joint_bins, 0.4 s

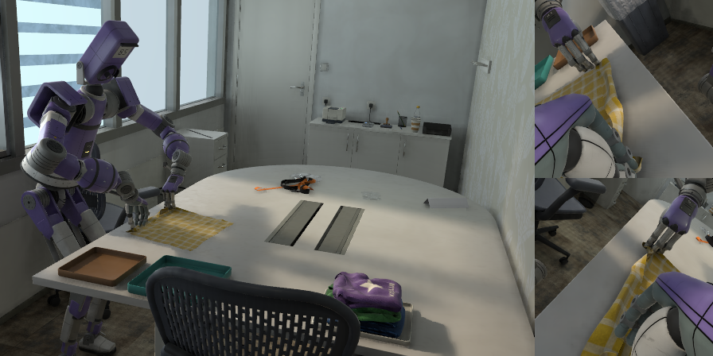R joints 81 60 -94 114 88 -38 -48, 342 -130 38, 0 0 -100, 0 100 0, 23, tips 15 28 124, 21 66 126, 4 66 125, -13 67 121. L joints 53 63 -63 113 85 -47 -55, 336 166 26, 0 0 -100, -5 100 0, 0, tips 14 -43 124, 21 -51 126, 4 -50 126, -12 -47 122. Torso joints 436. Base. Camera 1386 -1893 782, -27 93 -26, 95 29 6

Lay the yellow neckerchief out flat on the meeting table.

125 125 128 124 127 130 126 64 128 128 128 128 128 128 128 128 128 128 128 128 128 128 128 128 128 128 128 0 128 128 128 128 128 128 128 128 128 128 128 128 128 128 128 128
